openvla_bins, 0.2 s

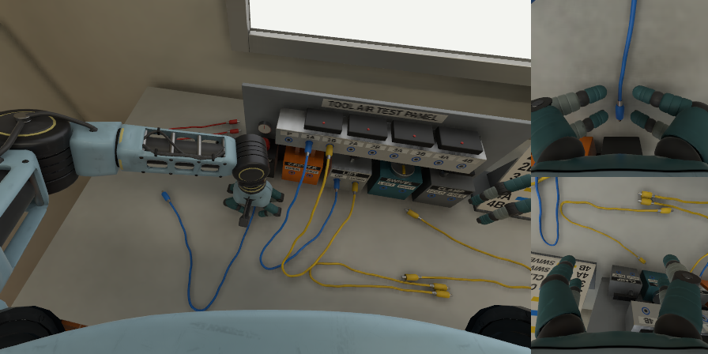R 449 57 460, 0 51 86, -100 0 0, 112, tips 19 -66 131, 19 66 131, -19 66 131, -19 -66 131. L -27 79 656, 0 50 86, -98 -17 10, 27, tips 19 22 109, 19 -22 109, -19 -22 109, -19 22 109. Base. Head 0 60. Camera 617, 0 -50 -86

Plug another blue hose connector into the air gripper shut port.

128 128 128 128 128 128 255 128 128 128 128 128 128 128 128 128 128 128 128 128 124 122 128 128 128 63 128 128 128 128 128 128 128 128 128 128 128 128 128 128 128 128 128
